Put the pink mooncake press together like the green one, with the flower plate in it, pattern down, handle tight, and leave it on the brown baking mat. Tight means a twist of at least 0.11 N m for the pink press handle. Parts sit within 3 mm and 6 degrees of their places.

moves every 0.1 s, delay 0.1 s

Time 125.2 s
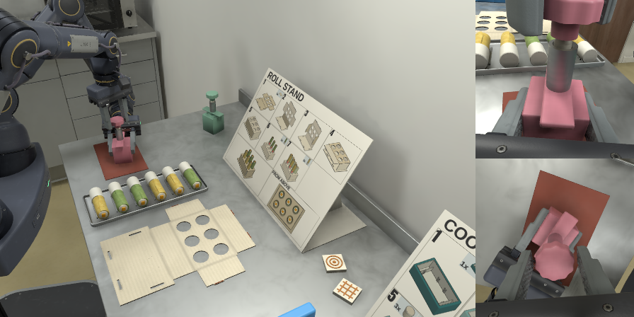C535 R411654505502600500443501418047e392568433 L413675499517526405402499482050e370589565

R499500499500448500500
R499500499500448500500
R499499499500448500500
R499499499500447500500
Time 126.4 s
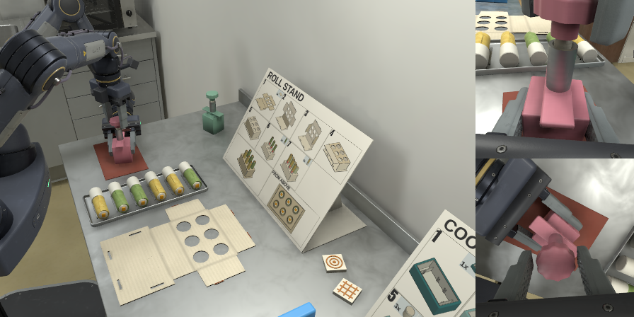C535 R411654504499600501584501445047e403576429 L413675499517526405402499482050e370589565

R500500498500500500497
R500500498500500500496
R500500498500500500508
R499499499500500500497
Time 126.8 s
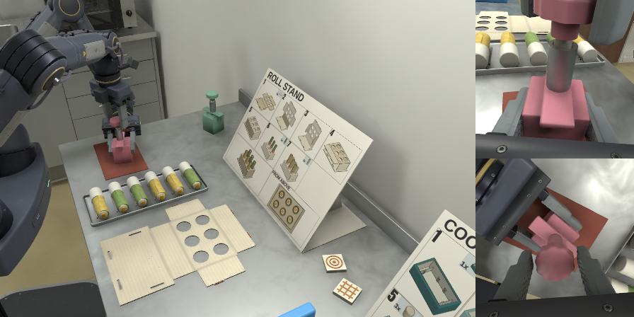C535 R412654504499600502584501445043e403576428 L413675499517526405402499482050e370589565

R499499499
hold
hold
R499499499500500500497
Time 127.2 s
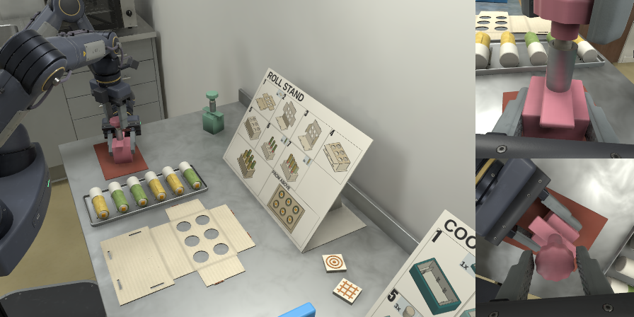C535 R412654504499600501584501445040e404576428 L413675499517526405402499482050e370589565

hold
R499499499500500500497
hold
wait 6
R500499499500522500500
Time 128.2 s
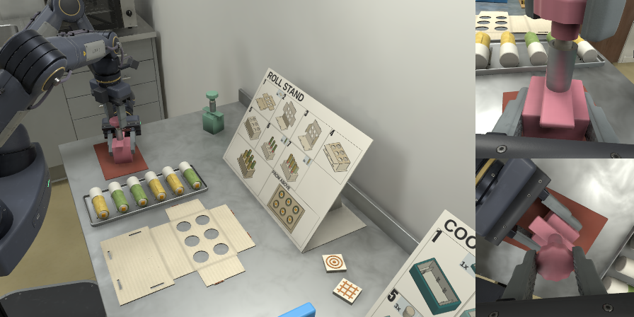C535 R412654504499600501584501445037e403576428 L413675499517526405402499482050e370589565

R500499499500545500500
R499499498500556499500
R499499498500556499500
R499499498500557500500
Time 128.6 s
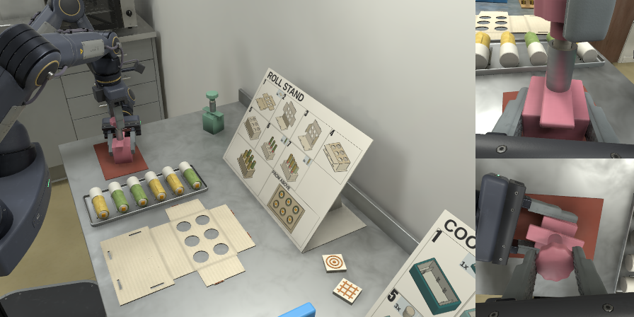C535 R412654504500600501548501412037e400573430 L413675499517526405402499482050e370589565

R500500498500557500500
R499500498500557500500
R499500498500556500500
R499500498500556500500
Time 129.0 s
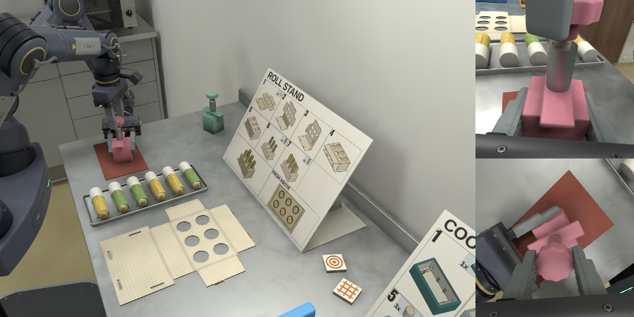C535 R412654504501600501469501405037e394569432 L413675499517526405402499482050e370589565

R499500498500556500500
R499500499499556500500
R499500499499552500500
R499499499500534500500
